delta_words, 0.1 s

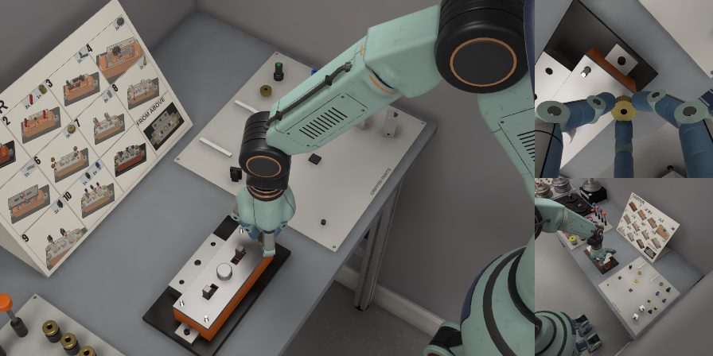R -1 1068 646, -1 100 1, 92 2 -39, 19, tips 0 -18 146, 16 8 146, -16 9 146. Base. Camera 1153, 0 81 58, 100 0 0

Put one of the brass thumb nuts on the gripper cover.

R down 5 close 15t500508496i490494495m509495496 B500500500
